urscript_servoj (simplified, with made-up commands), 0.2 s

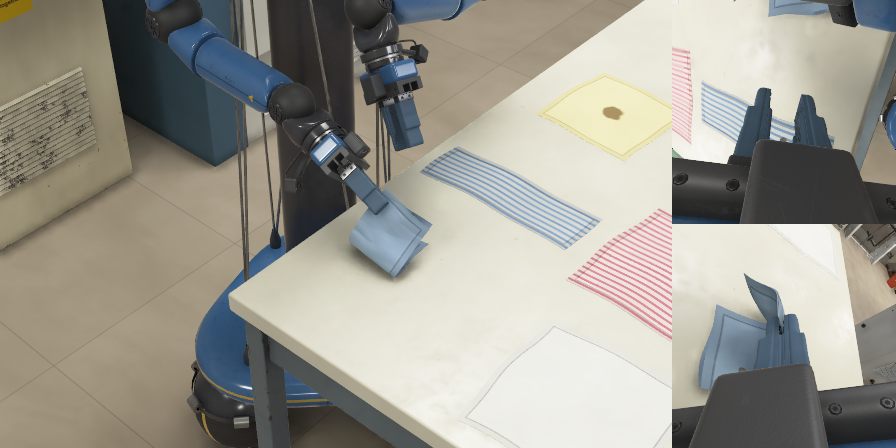R joints -40 -11 102 -7 -20 -42, 465 94 939, 75 57 -33, 59 -36 72, 2. L joints -43 -27 136 -35 -91 -15, 338 149 964, 58 25 -78, -59 -53 -61, 23. Torso joints 745. Camera 1798 11 2015, -77 1 -64, 4 100 -3
right: servoj([-0.6962, -0.1952, 1.7811, -0.1272, -0.3569, -0.7286])
right: rq_move(249)
left: servoj([-0.7566, -0.4789, 2.3819, -0.6135, -1.5886, -0.2681])
left: rq_move(191)
set_torso([0.745])

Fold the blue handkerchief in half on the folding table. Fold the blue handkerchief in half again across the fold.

right: servoj([-0.7669, -0.2111, 1.7638, -0.3447, -0.3765, -0.7893])
right: rq_move(255)
